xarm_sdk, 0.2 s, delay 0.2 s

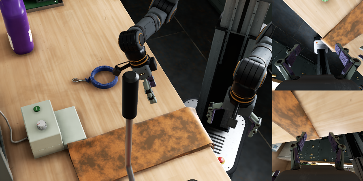R 475 -200 98, -4 36 -93, -92 -38 -10, 72. L 599 83 204, 0 0 -100, 0 -100 0, 106. Camera 1313 58 1103, -61 -23 -75, -39 92 3
right.set_servo_cartesian([475.4, -199.5, 97.7, -173.7, 20.5, -65.5])
right.set_gripper_position(578)
left.set_servo_cartesian([599.3, 83.5, 204.2, -179.9, 0.1, 0.0])
left.set_gripper_position(850)

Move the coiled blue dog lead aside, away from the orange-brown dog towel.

right.set_servo_cartesian([428.8, -309.2, 106.3, -177.7, 11.7, -60.4])
right.set_gripper_position(524)
left.set_servo_cartesian([599.3, 83.2, 204.3, -179.9, 0.1, 0.0])
